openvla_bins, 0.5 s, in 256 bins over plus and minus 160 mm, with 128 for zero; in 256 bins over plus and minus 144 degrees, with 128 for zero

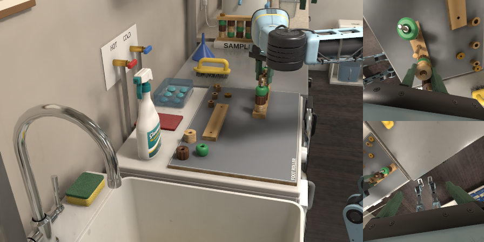R 484 -448 1480, 3 88 48, 60 -40 69, 110. L 294 -152 1390, 3 87 49, -68 -34 65, 35. Base. Camera 1509, -3 -88 -48

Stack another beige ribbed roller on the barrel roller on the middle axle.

128 128 128 128 128 128 255 128 128 128 128 128 128 118 128 128 128
